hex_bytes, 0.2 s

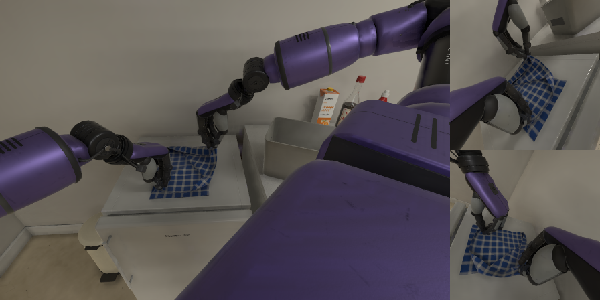R -43 473 724, 0 100 0, -86 0 52, 0, tips 27 77 214, 36 99 219, 7 97 217, -22 95 213, -49 99 191. L -252 579 585, 1 100 2, -36 3 -93, 0, tips 27 -81 213, 37 -97 218, 7 -93 217, -22 -94 213, -49 -97 191. Head -49 34. Camera 605, 1 57 82, 100 -1 0

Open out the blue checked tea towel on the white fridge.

800800800800800800FF68008008008008008008008008008008008008008008007F37FD7DC800800800FFF800800800800800800800800800800800800800800800800800
